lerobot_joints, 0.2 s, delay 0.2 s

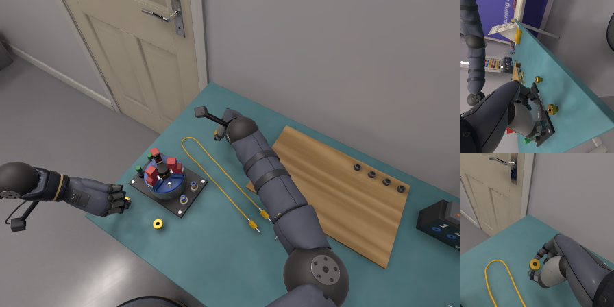R joints 81 33 -89 69 73 -43 52, 725 -137 63, 2 39 -92, 100 -4 0, 9, tips 15 29 124, 15 63 125, 7 44 69, -10 40 61, -21 40 55. L joints 55 50 -66 122 75 -49 -57, 463 65 56, 54 -18 -82, 32 95 0, 21, tips 15 -22 124, 15 -72 125, 6 -43 74, -10 -40 66, -21 -39 60. Torso joints 663. Camera 283 -260 703, 51 10 -86, 23 -97 2
{"right_j1.pos": 81.4, "right_j2.pos": 32.7, "right_j3.pos": -88.8, "right_j4.pos": 68.5, "right_j5.pos": 73.4, "right_j6.pos": -42.6, "right_j7.pos": 51.6, "right_grip.pos": 9, "right_thumb_x.pos": 15.0, "right_thumb_y.pos": 29.4, "right_thumb_z.pos": 124.0, "right_index_x.pos": 15.1, "right_index_y.pos": 63.3, "right_index_z.pos": 125.5, "right_middle_x.pos": 6.8, "right_middle_y.pos": 43.8, "right_middle_z.pos": 69.0, "right_ring_x.pos": -9.6, "right_ring_y.pos": 40.4, "right_ring_z.pos": 60.9, "right_little_x.pos": -20.8, "right_little_y.pos": 40.0, "right_little_z.pos": 55.0, "left_j1.pos": 54.6, "left_j2.pos": 50.5, "left_j3.pos": -65.7, "left_j4.pos": 122.1, "left_j5.pos": 75.2, "left_j6.pos": -49.1, "left_j7.pos": -57.2, "left_grip.pos": 22, "left_thumb_x.pos": 14.8, "left_thumb_y.pos": -21.7, "left_thumb_z.pos": 124.4, "left_index_x.pos": 15.1, "left_index_y.pos": -72.0, "left_index_z.pos": 125.4, "left_middle_x.pos": 6.1, "left_middle_y.pos": -43.0, "left_middle_z.pos": 74.0, "left_ring_x.pos": -9.8, "left_ring_y.pos": -40.1, "left_ring_z.pos": 66.0, "left_little_x.pos": -21.0, "left_little_y.pos": -38.8, "left_little_z.pos": 59.9, "t1.pos": 663.0}

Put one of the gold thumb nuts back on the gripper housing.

{"right_j1.pos": 80.6, "right_j2.pos": 28.2, "right_j3.pos": -76.5, "right_j4.pos": 59.4, "right_j5.pos": 103.5, "right_j6.pos": -58.3, "right_j7.pos": -4.2, "right_grip.pos": 0, "right_thumb_x.pos": 16.2, "right_thumb_y.pos": 43.5, "right_thumb_z.pos": 120.2, "right_index_x.pos": 17.5, "right_index_y.pos": 48.7, "right_index_z.pos": 121.4, "right_middle_x.pos": 6.8, "right_middle_y.pos": 43.8, "right_middle_z.pos": 64.2, "right_ring_x.pos": -9.6, "right_ring_y.pos": 40.4, "right_ring_z.pos": 57.9, "right_little_x.pos": -21.1, "right_little_y.pos": 40.8, "right_little_z.pos": 51.8, "left_j1.pos": 54.6, "left_j2.pos": 50.5, "left_j3.pos": -65.7, "left_j4.pos": 122.1, "left_j5.pos": 75.3, "left_j6.pos": -49.0, "left_j7.pos": -57.3, "left_grip.pos": 22, "left_thumb_x.pos": 14.7, "left_thumb_y.pos": -21.1, "left_thumb_z.pos": 124.5, "left_index_x.pos": 15.1, "left_index_y.pos": -72.3, "left_index_z.pos": 125.2, "left_middle_x.pos": 6.0, "left_middle_y.pos": -43.2, "left_middle_z.pos": 74.3, "left_ring_x.pos": -9.7, "left_ring_y.pos": -39.9, "left_ring_z.pos": 65.9, "left_little_x.pos": -20.7, "left_little_y.pos": -38.7, "left_little_z.pos": 59.9, "t1.pos": 663.0}
